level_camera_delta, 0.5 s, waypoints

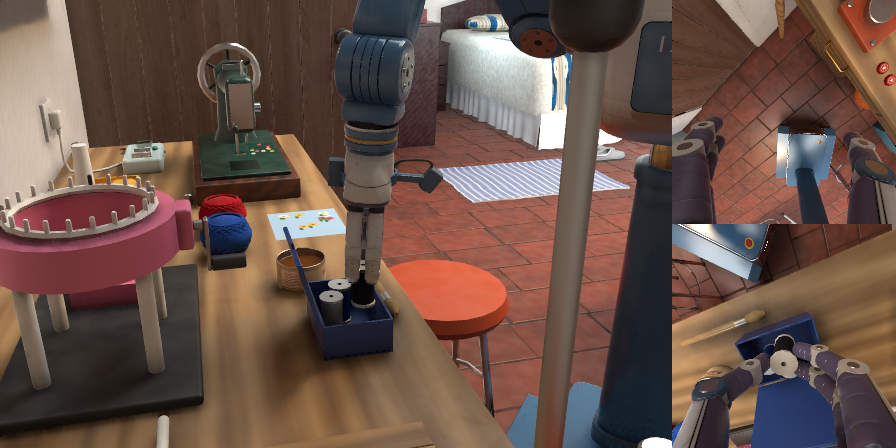R 28 328 687, -5 100 3, -9 2 -100, 21, tips 0 -21 145, 12 18 146, -12 17 147. L 406 220 296, 0 100 0, -85 0 53, 126, tips 0 75 145, 12 -74 147, -12 -74 147. Camera 424, -1 37 93, 100 2 0

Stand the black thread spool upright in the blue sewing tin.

R500513500500500500485t500505498i500497499m500494498 L500500500500500500500
